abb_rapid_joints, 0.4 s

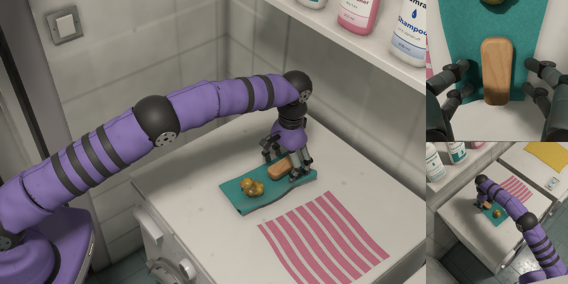R joints -29 61 14 45 -13 75 -98, 617 371 39, 0 0 -100, -73 68 0, 69, tips 19 -42 146, 18 42 147, -18 42 147, -18 -42 147. Torso joints 491. Camera 571 -466 941, -12 70 -71, 99 15 -2
MoveAbsJ [-28.8,60.8,13.7,45.0,-12.6,75.1,-98.3], vmax, fine, tool0;
g_MoveTo 68.8;
Set_thumb [18.8,-42.5,146.5];
Set_index [18.4,42.3,146.6];
Set_middle [-18.4,42.3,146.6];
Set_ring [-18.4,-42.3,146.6];
Set_torso [491.1];

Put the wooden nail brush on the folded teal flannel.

MoveAbsJ [-28.9,59.4,14.0,42.8,-12.4,78.8,-98.6], vmax, fine, tool0;
g_MoveTo 69.5;
Set_thumb [18.8,-42.4,146.5];
Set_index [18.4,42.8,146.6];
Set_middle [-18.4,42.6,146.6];
Set_ring [-18.4,-42.8,146.5];
